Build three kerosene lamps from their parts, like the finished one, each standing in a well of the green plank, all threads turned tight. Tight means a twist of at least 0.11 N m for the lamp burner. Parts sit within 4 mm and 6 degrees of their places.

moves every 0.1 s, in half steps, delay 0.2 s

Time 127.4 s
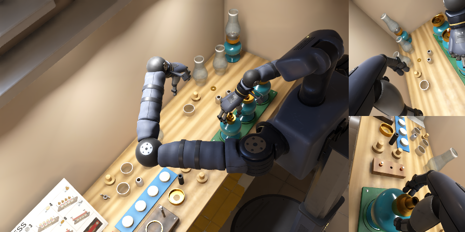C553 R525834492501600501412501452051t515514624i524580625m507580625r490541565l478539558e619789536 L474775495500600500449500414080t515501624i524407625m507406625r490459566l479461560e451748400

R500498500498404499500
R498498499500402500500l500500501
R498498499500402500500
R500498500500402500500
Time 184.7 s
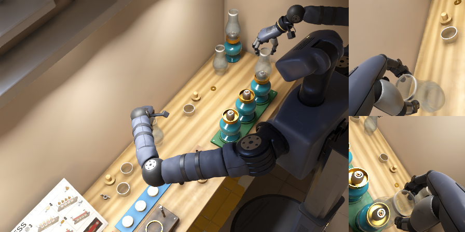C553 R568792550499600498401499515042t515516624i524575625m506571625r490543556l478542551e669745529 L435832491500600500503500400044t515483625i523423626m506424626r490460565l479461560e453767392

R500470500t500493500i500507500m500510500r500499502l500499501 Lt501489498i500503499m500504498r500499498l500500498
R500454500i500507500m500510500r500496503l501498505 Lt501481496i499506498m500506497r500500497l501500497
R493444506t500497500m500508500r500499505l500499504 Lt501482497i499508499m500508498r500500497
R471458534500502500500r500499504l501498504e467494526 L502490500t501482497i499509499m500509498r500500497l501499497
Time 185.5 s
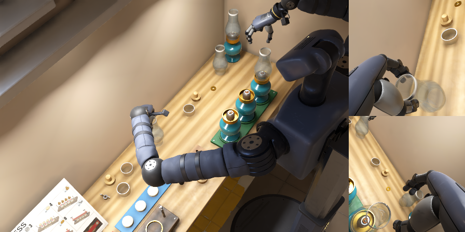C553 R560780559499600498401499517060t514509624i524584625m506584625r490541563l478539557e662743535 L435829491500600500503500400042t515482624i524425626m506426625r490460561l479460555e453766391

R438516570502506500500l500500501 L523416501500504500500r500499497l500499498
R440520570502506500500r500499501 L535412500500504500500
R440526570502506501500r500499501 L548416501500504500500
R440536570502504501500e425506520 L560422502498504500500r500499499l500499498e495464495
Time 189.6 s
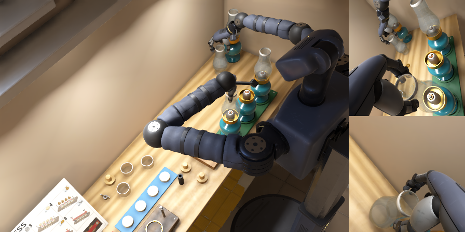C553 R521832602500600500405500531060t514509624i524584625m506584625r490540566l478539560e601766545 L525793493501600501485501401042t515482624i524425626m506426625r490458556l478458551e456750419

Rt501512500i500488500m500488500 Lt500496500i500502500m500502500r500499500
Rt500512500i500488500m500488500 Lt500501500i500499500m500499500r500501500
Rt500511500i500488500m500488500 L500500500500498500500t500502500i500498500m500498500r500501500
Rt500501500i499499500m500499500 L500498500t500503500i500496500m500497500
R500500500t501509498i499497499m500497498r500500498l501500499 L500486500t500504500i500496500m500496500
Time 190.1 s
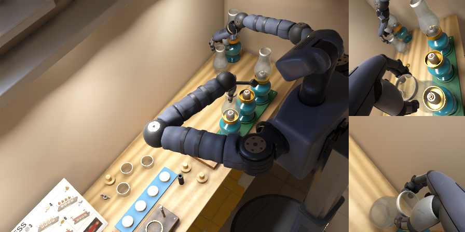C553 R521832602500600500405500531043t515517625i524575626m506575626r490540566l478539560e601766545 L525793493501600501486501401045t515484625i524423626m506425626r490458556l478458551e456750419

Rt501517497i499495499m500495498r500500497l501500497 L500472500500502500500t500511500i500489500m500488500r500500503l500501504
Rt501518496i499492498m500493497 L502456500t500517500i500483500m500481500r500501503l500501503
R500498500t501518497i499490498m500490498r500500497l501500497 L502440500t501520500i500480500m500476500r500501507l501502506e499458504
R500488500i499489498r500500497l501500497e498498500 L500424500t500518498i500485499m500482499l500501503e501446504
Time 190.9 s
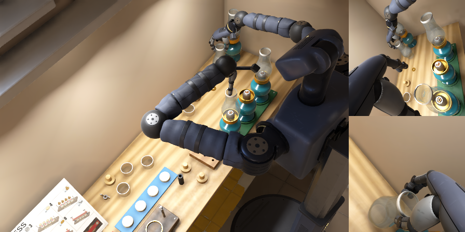C553 R521829602500600500405501531041t515518624i524573625m506575626r491540561l480539555e602764546 L524771493501600501486501401096t515511623i524398625m506394625r490459563l478460557e456738420

R509412477500482500500 L500432498498500500500r500500502l501500501
R512408462500482500500l500501499 L500448498
R515410449500484500500r499501499 L500462498
R518418438500484500500e555460506 L500480500
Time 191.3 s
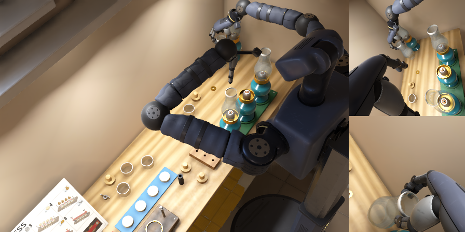C553 R523811599500600500402500519041t515518624i524573625m506575626r491541558l479539553e608757548 L525754493500600500485500401096t515512623i524396625m506394625r490459566l478460559e458728422

R522426429498484500500e554462504
R524436420498484499500m500490497r500501499l500501499 Le501490496
R525442414498484499500 L500500498
R526448410498484500500
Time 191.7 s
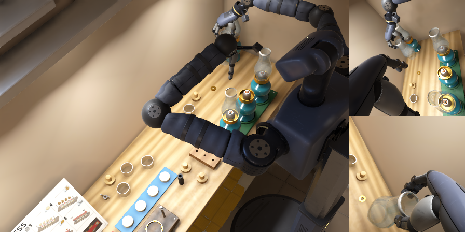C553 R527794584500600500400500506041t515518624i524573625m506575626r490541557l479540552e620749549 L525751493500600500485500401096t515512623i524396625m506394625r490459566l479460559e459726422

R529458407498484500500 L501502498
R529464405498482500500
R529470405498482500500
R528474403498484499500
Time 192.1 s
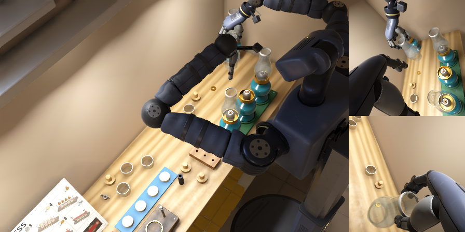C553 R533784564500600501400500494041t515518624i524573625m506575625r490542556l478541551e632745548 L525751493500600500485500401096t515512623i524396625m506394625r490459566l479460559e459724421

R528476401500484498500
R528480401500484500500
R528486401498484500500e529492491
R526490412498484499500e519492493
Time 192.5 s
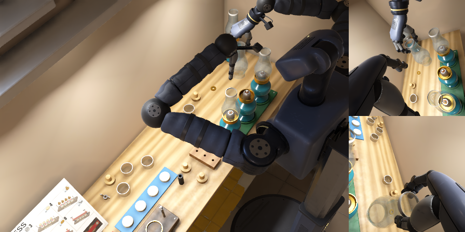C553 R539778543500600501402500481041t516518624i524573625m506575625r490542556l478541551e640743546 L525751493500600500485500401096t515512623i524396625m506394625r490459566l479460559e459724421

R524492427498484499500e509496496
R516496445498482500500e503498497
R511498460498484500500
R505498478
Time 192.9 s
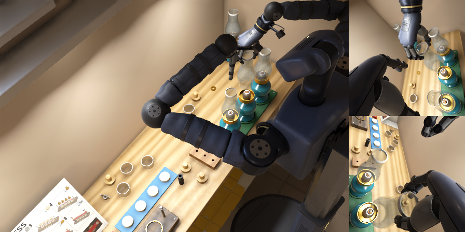C553 R545776525500600501405500469041t516518624i524573625m506575625r490542556l478541551e644742544 L525751493500600500485500401096t515512623i524396625m506394625r490459566l479460559e459725421

R502498491500496500500
R500500498500498500500
hold
hold
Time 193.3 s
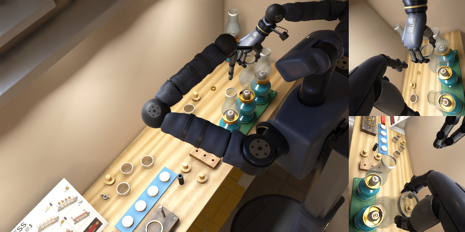C553 R546776520500600501407500463041t516518624i524573625m506575625r490542556l478541551e645742544 L525751493500600500485500401096t515512623i524396625m506394625r490459566l479460559e459725421

R500498500
hold
hold
hold
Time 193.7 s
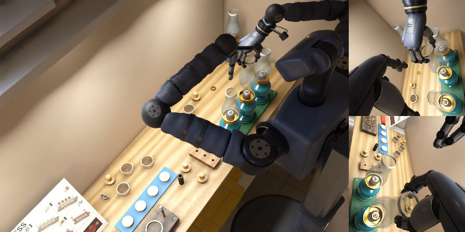C553 R546776521500600500407500463041t516518624i524573625m506575625r490542556l478541551e645742544 L525751493500600500485500401096t515512623i524396625m506394625r490459566l479460559e459725421

R501518498
R505536495
R505544497
R502542500
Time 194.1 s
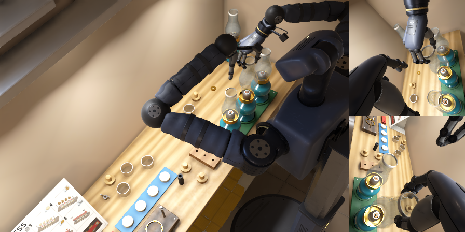C553 R546779520500600500407500463041t516518624i524573625m506575625r490542556l478541551e645742544 L525751493500600500485500401096t515512623i524396625m506394625r490459566l479460559e459725421

R500532498
R500522498
R500520500502500501500
R500520500
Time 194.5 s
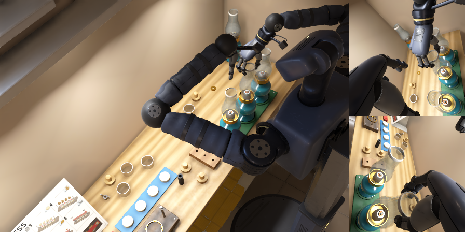C553 R547787520500600500407500463041t516518624i524573625m506575625r490542556l478541551e646745543 L525751493500600500485500401096t515512623i524396625m506394625r490459566l479460559e459725421

R501522498
R502528500
R502528500
hold
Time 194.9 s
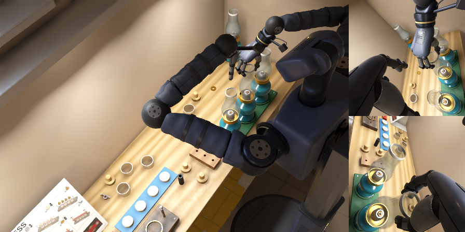C553 R546789520498600502407499463041t515518624i524572625m506575625r490542556l478541551e647746543 L525750492500600500485500401096t515512623i524396625m506394625r490459566l479460559e459725421

hold
hold
hold
hold
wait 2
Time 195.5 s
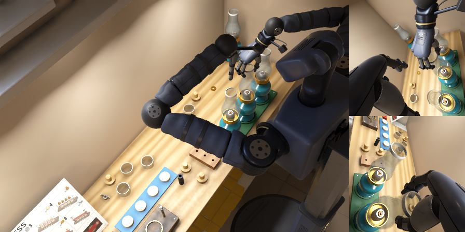C553 R546790520498600502407499463041t514518624i524572625m506575625r490542556l478541551e647747543 L525751492500600500485500401096t515512623i524396625m506394625r490459566l479460559e459725421

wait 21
R504508501
R504498501
R502482500
R502464500
R500450498
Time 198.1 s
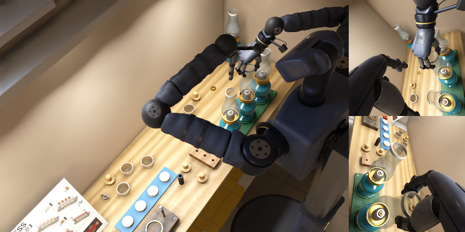C553 R547790520499600501407500463041t515518624i524572625m506575625r490542556l478541551e647747543 L525751492500600500485500401096t515512623i524396625m506394625r490459566l479460559e459725421

R500446498e494478501
R500454498e496478501
R500468500
R500484500t501518497i498492499r500501499l500501500
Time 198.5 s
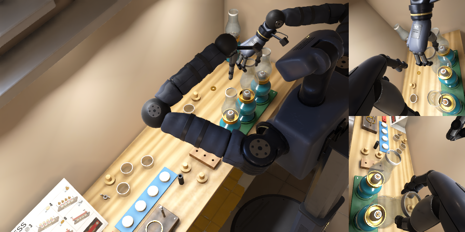C553 R547780520499600501407500463041t515518624i524572625m506575625r490542556l478541551e646743543 L525750493500600500485500401096t515512623i524396625m506394625r490459566l479460559e459724421

hold
hold
hold
hold
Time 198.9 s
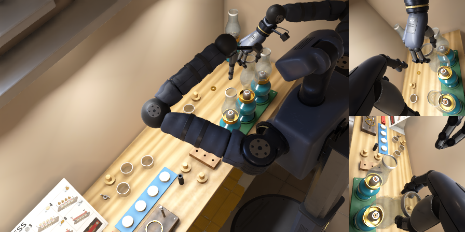C553 R547776520499600501407500463041t515518624i524572625m506575625r490543556l478542551e645742544 L525751493500600500485500401096t515512623i524396625m506394625r490459566l479460559e459724421

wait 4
Rt500518497
R500498500
hold
hold
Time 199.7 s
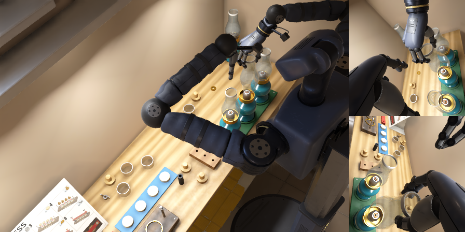C553 R547776520499600501407500463041t515517624i524572625m506575625r490543556l478542551e645742544 L525751493500600500485500401096t515512623i524396625m506394625r490459566l479460559e459724421

hold
hold
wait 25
R494522508
R489546513
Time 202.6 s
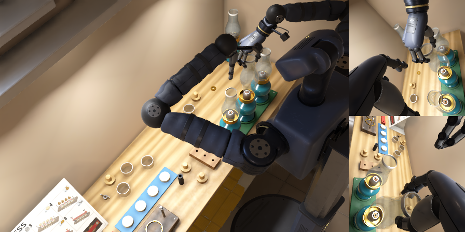C553 R547776520499600501407500463041t514517624i524572625m506575625r490543556l478542551e645742544 L525751493500600500485500401096t515512623i524396625m506394625r490459566l479460559e459724421

R492550510
R497544503
R500532500
R501520498500500500500
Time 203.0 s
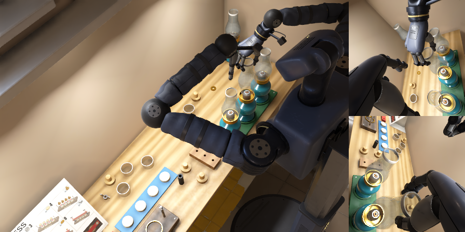C553 R545784522500600501407500463041t514517624i524572625m506575625r490543556l478542551e645744544 L525751493500600500485500401096t515512623i524396625m506394625r490459566l479460559e459724421

R501516498
R500516498
R503514495504500501500
R506514490507500504500
